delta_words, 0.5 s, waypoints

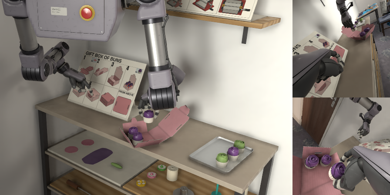R 39 658 1477, 0 100 0, -93 0 36, 29, tips 15 14 124, 23 73 125, 5 44 68, -12 41 61, -27 38 55. L -304 648 1666, 12 99 -3, -99 12 -6, 0, tips 33 -78 95, 26 -110 121, 5 -40 63, -11 -38 58, -27 -36 55. Base. Camera 764, 2 36 93, 100 -4 0

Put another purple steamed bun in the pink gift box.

R left 11 down 16 away 2 tipaway 0 close 15t500505499i499496499m500500501r500500500l500500500 L right 1 tipaway 0t500500501i500500500m500500500r500500500l500500500
